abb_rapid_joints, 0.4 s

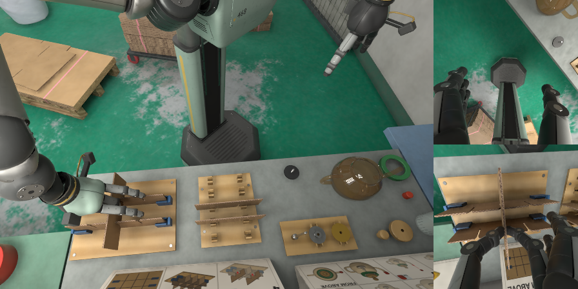R joints 39 124 -65 108 -58 24 36, 239 -635 127, 8 10 -99, 64 76 13, 0, tips 0 -9 144, 23 77 145, 0 5 147, -23 77 145. L joints 128 25 -101 121 -76 33 -83, 405 67 270, 0 0 -100, 0 -100 0, 126, tips 0 76 145, 23 -74 147, 0 -74 147, -23 -74 147. Torso joints 693. Base. Camera 520 -529 673, -35 34 -87, 70 71 -1
T_ROB_R: MoveAbsJ [39.3,123.7,-65.3,108.0,-58.2,24.1,36.2], vmax, fine, tool0;
T_ROB_R: g_MoveTo 0.0;
T_ROB_R: Set_thumb [0.0,-9.4,144.2];
T_ROB_R: Set_index [23.0,77.4,144.6];
T_ROB_R: Set_middle [0.0,5.1,146.8];
T_ROB_R: Set_ring [-23.0,77.5,144.9];
T_ROB_L: MoveAbsJ [128.4,24.5,-100.9,120.7,-76.4,32.7,-83.2], vmax, fine, tool0;
T_ROB_L: g_MoveTo 126.1;
T_ROB_L: Set_thumb [0.0,75.7,144.9];
T_ROB_L: Set_index [23.0,-74.1,146.5];
T_ROB_L: Set_middle [0.0,-74.1,146.5];
T_ROB_L: Set_ring [-23.0,-74.1,146.5];
Set_torso [692.9];
Set_base [0.0,0.0,0.0];

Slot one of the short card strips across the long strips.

T_ROB_R: MoveAbsJ [39.5,122.9,-66.8,107.9,-57.0,23.1,36.3], vmax, fine, tool0;
T_ROB_R: g_MoveTo 0.4;
T_ROB_R: Set_thumb [0.0,4.6,137.1];
T_ROB_R: Set_middle [0.0,-18.9,132.9];
T_ROB_R: Set_ring [-23.0,77.9,144.8];
Set_base [0.0,0.1,0.0];
